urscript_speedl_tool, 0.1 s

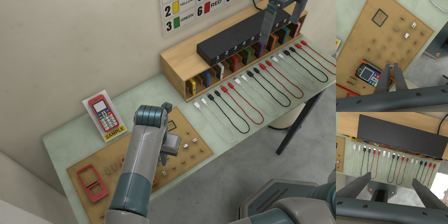R 304 629 679, 0 100 0, 80 0 60, 128. L -83 848 345, 0 100 0, 97 0 -26, 13. Base. Camera 904, -6 85 53, 100 7 0

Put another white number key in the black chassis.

speedl(in_tool([0.000, 0.000, 0.000, 0.00, 0.00, 0.00]), a=5) # right
rq_move(0) # right
speedl(in_tool([-0.081, -0.099, -0.001, -0.04, 0.01, -1.41]), a=5) # left
rq_move(234) # left
set_base([0.000, 0.000, 0.00])
